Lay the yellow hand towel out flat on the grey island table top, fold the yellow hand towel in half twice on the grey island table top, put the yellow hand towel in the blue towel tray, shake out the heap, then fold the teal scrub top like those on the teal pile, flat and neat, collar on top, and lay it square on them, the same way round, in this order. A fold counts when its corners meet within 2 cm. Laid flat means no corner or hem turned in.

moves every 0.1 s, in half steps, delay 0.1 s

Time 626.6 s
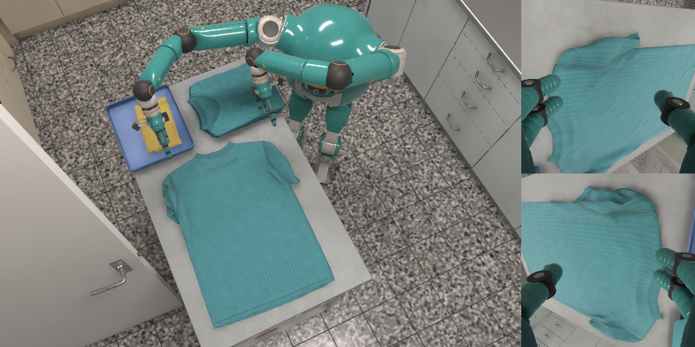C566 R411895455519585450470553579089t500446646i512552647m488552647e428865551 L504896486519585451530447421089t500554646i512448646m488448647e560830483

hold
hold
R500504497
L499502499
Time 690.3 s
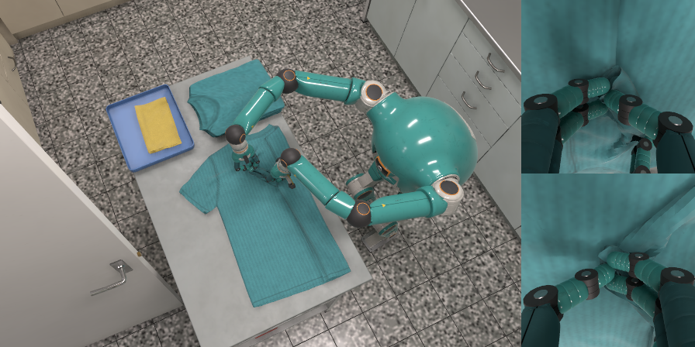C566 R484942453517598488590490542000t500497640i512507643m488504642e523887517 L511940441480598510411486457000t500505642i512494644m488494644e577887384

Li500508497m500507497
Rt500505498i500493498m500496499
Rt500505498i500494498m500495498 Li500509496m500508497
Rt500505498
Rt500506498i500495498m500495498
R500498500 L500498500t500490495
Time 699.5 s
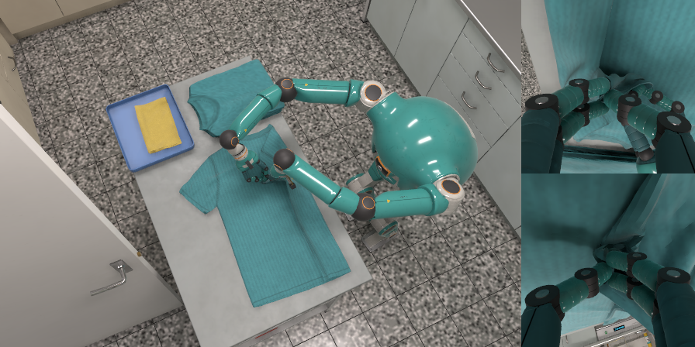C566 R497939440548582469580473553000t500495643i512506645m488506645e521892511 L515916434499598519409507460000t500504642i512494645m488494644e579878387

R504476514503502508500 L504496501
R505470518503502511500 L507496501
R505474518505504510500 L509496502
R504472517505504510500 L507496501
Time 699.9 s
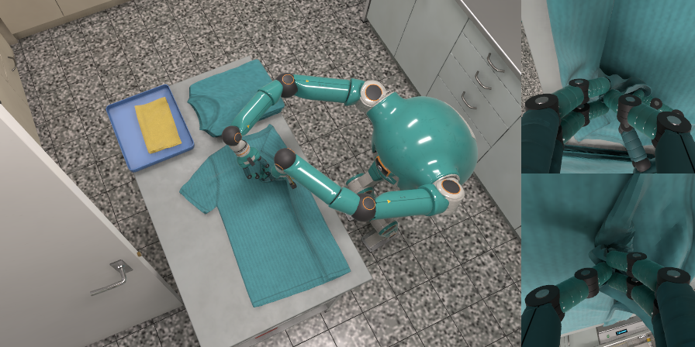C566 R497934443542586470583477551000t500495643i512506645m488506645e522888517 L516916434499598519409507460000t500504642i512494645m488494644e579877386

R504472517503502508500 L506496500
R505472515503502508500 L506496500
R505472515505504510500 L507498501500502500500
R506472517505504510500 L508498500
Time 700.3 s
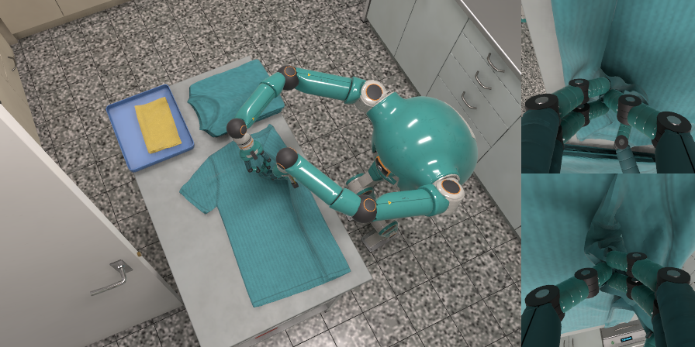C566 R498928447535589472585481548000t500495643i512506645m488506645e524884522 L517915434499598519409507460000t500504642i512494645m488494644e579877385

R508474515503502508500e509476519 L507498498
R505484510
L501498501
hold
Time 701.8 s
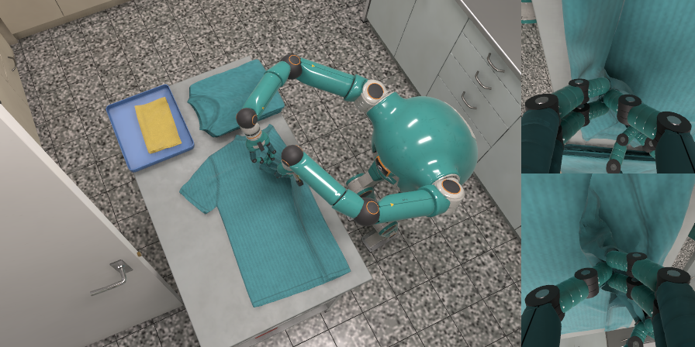C566 R502920452527593475588487545000t500495643i512506645m488506645e527878528 L521914435498598518409506460000t500504642i512494645m488494644e581875382

R525474517505502507500 L520492507499500501500
R524474519505500507500 L520492507
R525472520505500507500 L522492509499500501500
R527472521505502507500 L522492509
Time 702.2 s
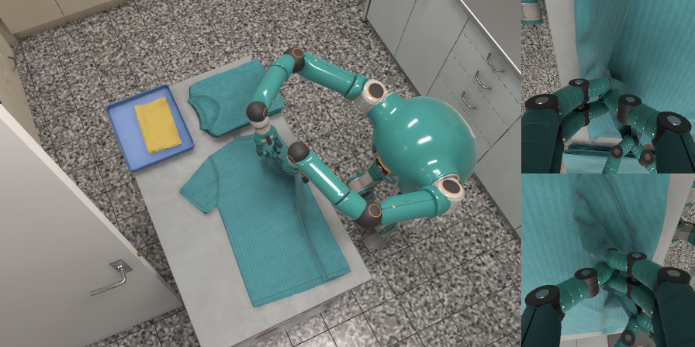C566 R507915456521595478590490544000t500495643i512506645m488506645e529875533 L526912437497598517409505460000t500504642i512494645m488494644e582874379

R527474521505502507500 L520492507
R528480517 L519494509500500500500
R529488516503500503500 L519496509499500501500
R532492515503500503500 L520498510
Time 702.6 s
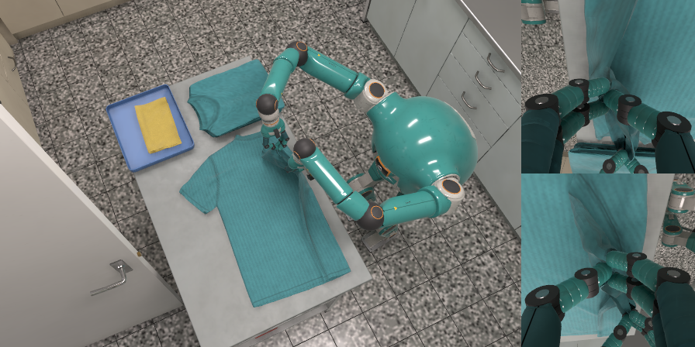C566 R514909461516597481590494542000t500495643i512506645m488506645e533872539 L531910439497598517409504460000t500504642i512494645m488494644e583873377

R533492517502502504500 L522498509e508490491
R532492515 L522496509
R532492515501500501500 L522496509499498501500
R529490516503500503500 L520498510
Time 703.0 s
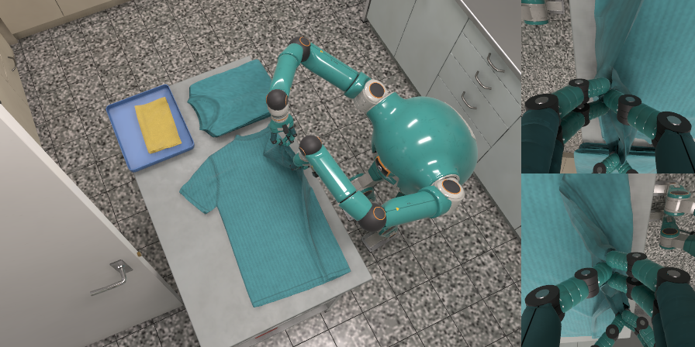C566 R520908464513597482591495541000t500495643i512506645m488506645e535872543 L535910441496599516409503459000t500504642i512494645m488494644e584871376

R529492516502500504500 L520498510
R531494517 L520498510501500501500
R533494517501500501500 L520498510
R533492517502500504500 L520498510499500501500
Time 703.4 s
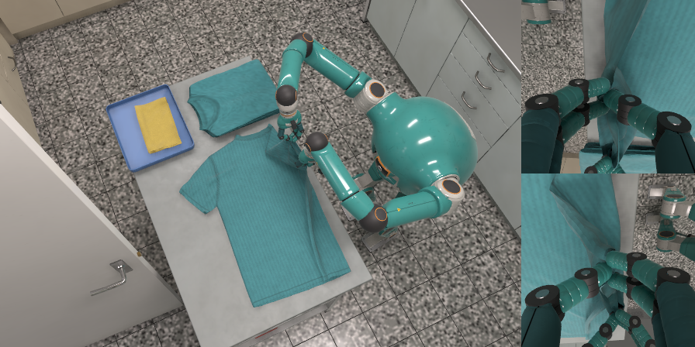C566 R527906468511598483591497541000t500495643i512506645m488506645e538871548 L540909443494598516409501459000t500504642i512494645m488494644e585871374

R532492515e518490519 L522498509
R531492517501500501500 L522498509
R529492516503502503500 L517500508500500500500
R519496509 L510500507
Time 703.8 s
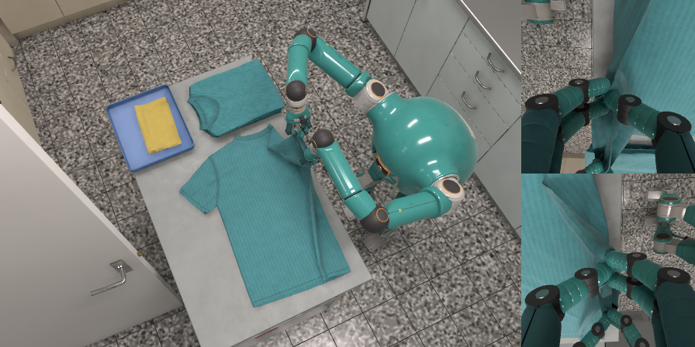C566 R534904472508598484591499541000t500495643i512506645m488506645e541870551 L544909445494599516409501459000t500504642i512494645m488494644e585870374

R506498503500500500500
hold
hold
hold
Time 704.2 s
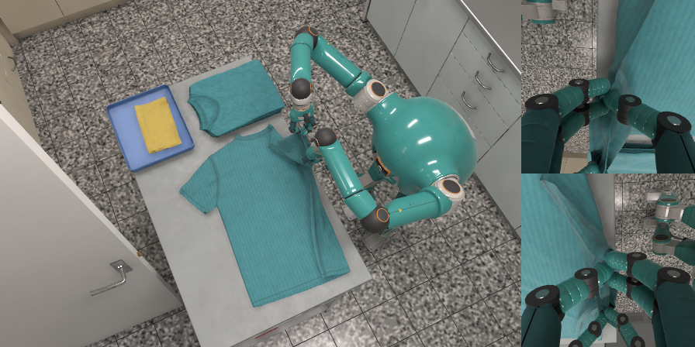C566 R535904472507598484591500541000t500495643i512506645m488506645e542870552 L545909446493599516409500459000t500504642i512494645m488494644e585870374

hold
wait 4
R501498501
R504488504 L500496500
R509478505 L501494501
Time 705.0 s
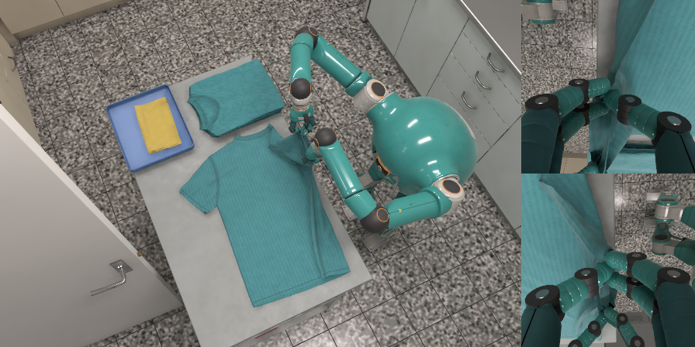C566 R536903473508598484591499541000t500495643i512506645m488506645e542870552 L545909446494599516409501459000t500504642i512494645m488494644e585870374

R510472507 L503492503
R510470507 L503492503
R510470507 L501492501
R512472505 L501492501500500503500
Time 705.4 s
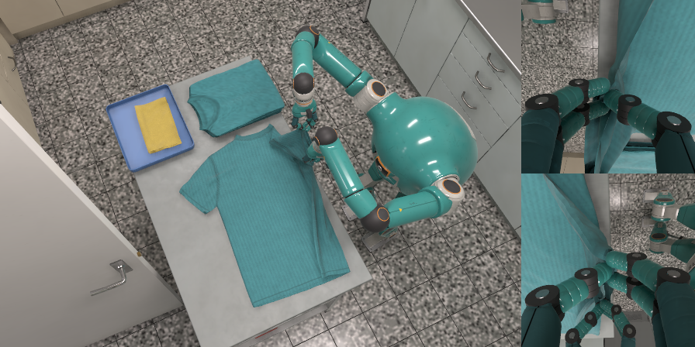C566 R538897474507598484591500541000t500495643i512506645m488506645e542868552 L545907446494599516409501459000t500504642i512494645m488494644e585869375

R507482504501498501500 L501494501
hold
R500498500500500500500
hold
R500500500
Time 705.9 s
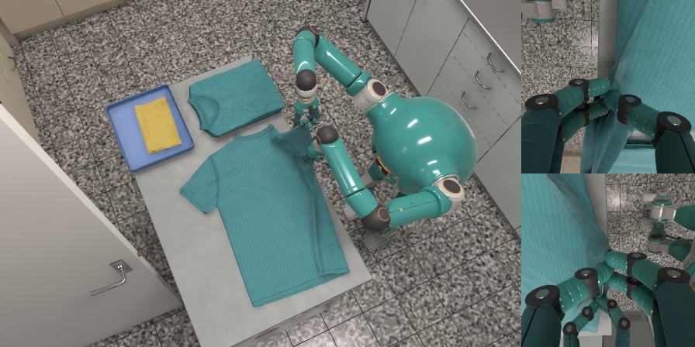C566 R539894474507599484591500541000t500495643i512506645m488506645e542868551 L546906447492598516409499459000t500504642i512494645m488494644e586868375

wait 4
R507496504 L507494504
R516490506 L513490506
R522488509499500501500 L516486509500502497500e504486504
R522488509 L516488509
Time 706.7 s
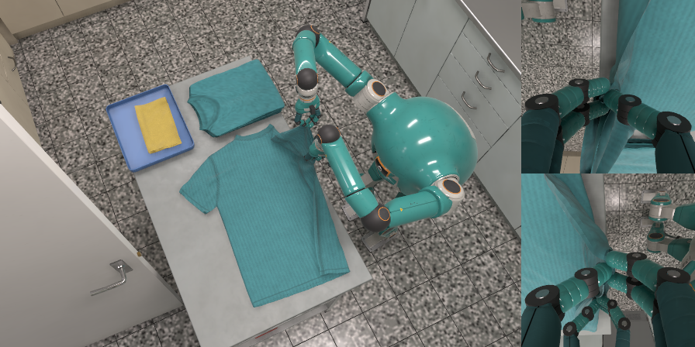C566 R541893475507599484591500541000t500495643i512506645m488506645e543867552 L547905448493598516409500459000t500504642i512494645m488494644e586867375

R519486509 L518488510
R517488508 L517490508
R512492505 L510492504
hold
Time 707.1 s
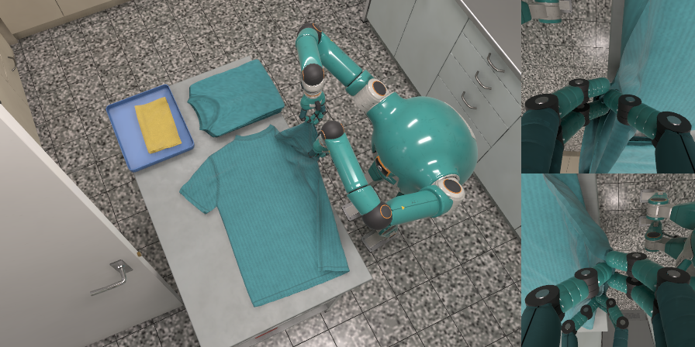C566 R545890477506598484591501541000t500495643i512506645m488506645e544867553 L551903449494599516409501460000t500504642i512494645m488494644e587865376

L500500500
hold
hold
hold
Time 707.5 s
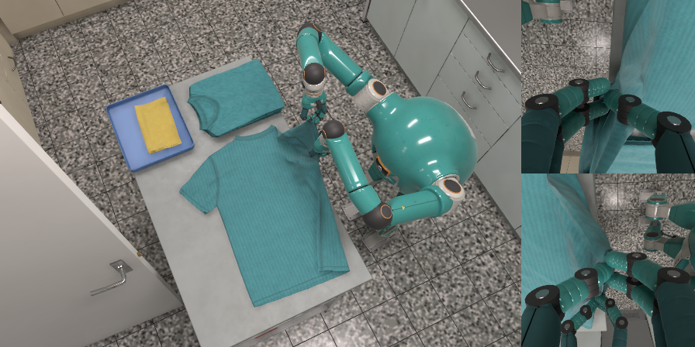C566 R545890477507598484591501541000t500495643i512506645m488506645e544867553 L551903449494599516409501460000t500504642i512494645m488494644e587865376

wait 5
B506499500
B519498500
R496502499 B534497500
B544496501
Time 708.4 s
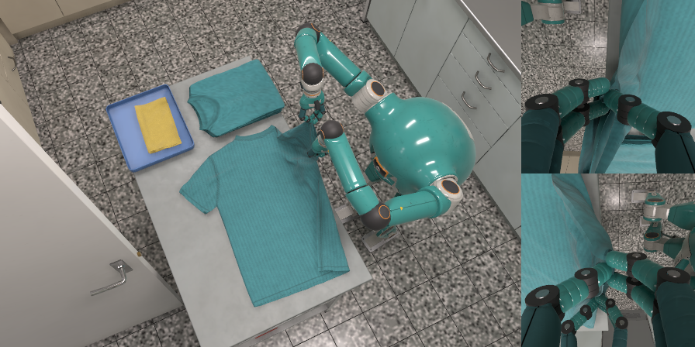C566 R539890475506598484591501541000t500495643i512506645m488506645e538867551 L545902447493599516409500460000t500504642i512494645m488494644e580865373

B544496501
B535497500
B519498500
hold
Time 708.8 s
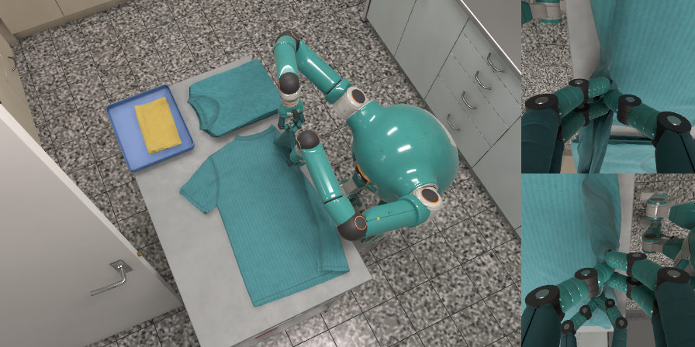C566 R524891469507598484591500541000t500495643i512506645m488506645e525867545 L530903441494599516409501459000t500504642i512494645m488494644e567865368

hold
hold
hold
hold
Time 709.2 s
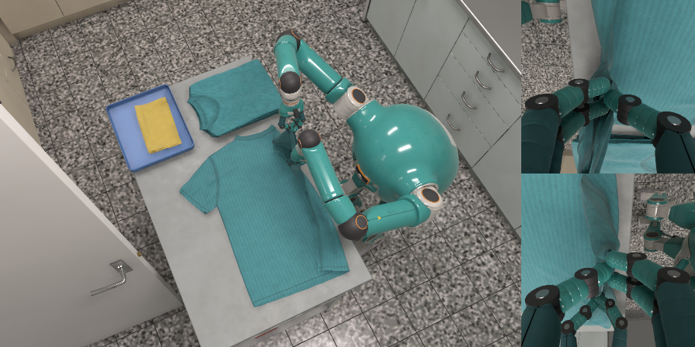C566 R525890469506598484591501541000t500495643i512506645m488506645e524867545 L531902441494599516409501459000t500504642i512494645m488494644e566865367

L500500500
hold
hold
hold
